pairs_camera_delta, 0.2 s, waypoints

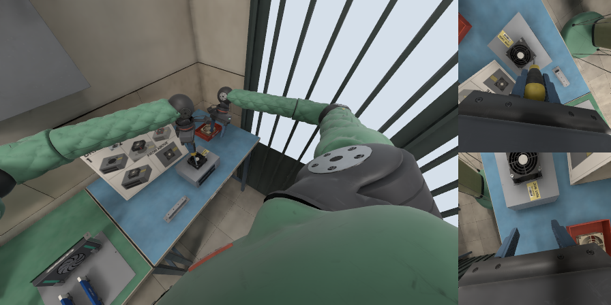R -71 -116 882, -26 84 48, -81 -46 36, 66. L -166 -24 689, 0 64 77, 6 77 -64, 29. Base. Head -38 50. Camera 770, 0 -64 -77

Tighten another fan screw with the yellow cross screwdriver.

R: position x=+0 y=+0 z=+1 | L: position x=-1 y=+4 z=+3 rotation rx=-0.1 ry=+3.2 rz=+3.9 grip=-29 | base forward=+0 left=+0 turn_left=+0.0
